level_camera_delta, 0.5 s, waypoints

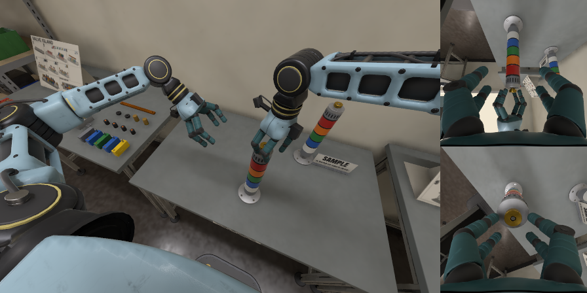R 141 369 288, 0 100 -1, 82 0 57, 44, tips 19 -30 131, 19 30 131, -19 29 131, -19 -30 131. L -20 373 365, 65 72 -26, 37 0 93, 80, tips 19 48 131, 19 -48 131, -19 -48 131, -19 48 131. Base. Camera 710, 0 78 63, 100 0 0

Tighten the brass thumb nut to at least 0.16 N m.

R508501519499367500501t500500500i500500500m500499500r500501500 L500500500500500500501i500500500m500500500r500500500 B499499500
